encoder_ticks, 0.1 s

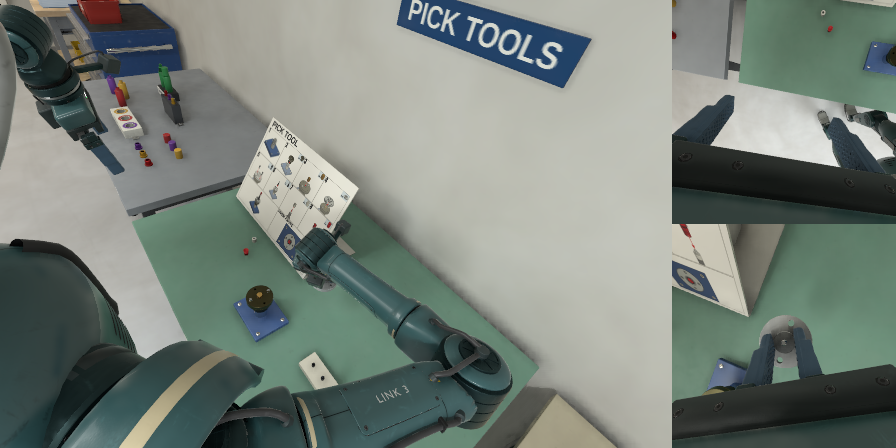R joints 72 49 -88 112 -130 72 67, 498 -182 129, 45 3 -89, 5 -100 0, 23. L joints 117 63 -88 122 98 -97 -155, 404 254 379, 30 2 -95, -54 -82 -19, 110. Torso joints 495. Base. Camera 29 -320 747, 71 20 -68, 37 -92 11
2864,2600,1047,3328,566,2866,2809,23,3377,2763,1043,3432,3168,939,281,110,495,0,0,2048

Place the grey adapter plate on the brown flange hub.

2864,2552,1053,3427,540,2975,2935,2,3378,2763,1043,3432,3168,939,281,110,495,0,0,2048
